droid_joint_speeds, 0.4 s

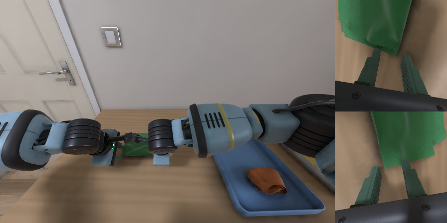R joints 136 11 -102 103 68 -76 5, 547 26 792, 47 6 -88, 88 1 47, 32. L joints 139 49 -107 123 65 -70 -10, 546 195 794, 47 -5 -88, -88 -1 -47, 32. Torso joints 252. Base. Head 0 32. Camera 250 0 1174, 85 0 -53, 0 -100 0

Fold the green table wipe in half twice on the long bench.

[0.04, 0.24, 0.03, 0.05, 0.20, 0.04, -0.23, 0.67, 0.06, 0.15, 0.02, -0.12, 0.29, 0.01, -0.35, 0.67, 0.012, 0.000, 0.000, 0.000, 0.00, 0.00]
